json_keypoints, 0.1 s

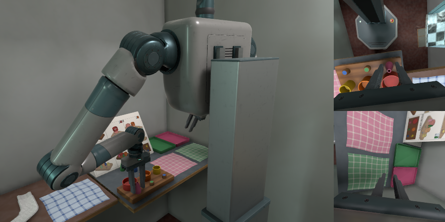R 500 -355 168, 43 6 -90, 90 8 44, 28. L 290 163 56, 0 0 -100, -12 99 0, 44. Base. Camera -494 591 658, 76 -59 -26, -61 -79 -2
{"right": {"points": [448.0, -361.5, 276.2, 478.7, -356.8, 157.9, 521.4, -353.0, 178.6]}, "left": {"points": [290.3, 163.3, 176.4, 286.4, 194.6, 56.3, 294.3, 131.1, 56.5]}, "base": [0.0, 0.0, 0.000]}

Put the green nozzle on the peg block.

{"right": {"points": [448.1, -361.5, 276.1, 478.8, -356.8, 157.8, 521.5, -353.0, 178.6]}, "left": {"points": [301.0, 161.2, 223.8, 297.2, 192.5, 103.7, 305.1, 128.9, 103.9]}, "base": [0.2, 0.1, 0.000]}
